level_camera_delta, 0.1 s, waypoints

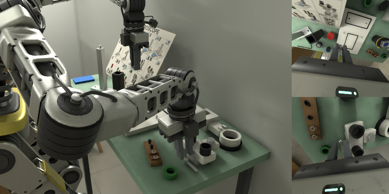R 98 444 566, 12 99 6, 87 -14 47, 18. L -39 313 875, 0 100 0, 48 0 -88, 13. Base. Camera 484, 0 44 90, 100 1 0

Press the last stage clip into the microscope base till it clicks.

R502510500501500500500 L509534496500500500487 B500500500
